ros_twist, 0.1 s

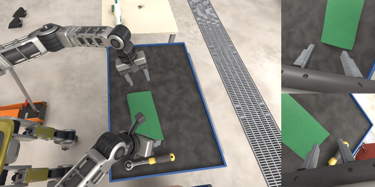R 667 -68 86, 61 16 -78, 74 -47 48, 45. L 649 180 109, 32 -23 -92, -95 -5 -31, 65. Camera 592 -163 648, 9 46 -89, 99 -11 4

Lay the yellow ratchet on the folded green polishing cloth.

right_twist: {linear: {x: -0.058, y: -0.072, z: -0.006}, angular: {x: 0.31, y: 0.03, z: -1.00}}
right_gripper: {position: 0.045}
left_twist: {linear: {x: -0.089, y: 0.078, z: 0.046}, angular: {x: -0.02, y: 0.29, z: 0.04}}
left_gripper: {position: 0.067}
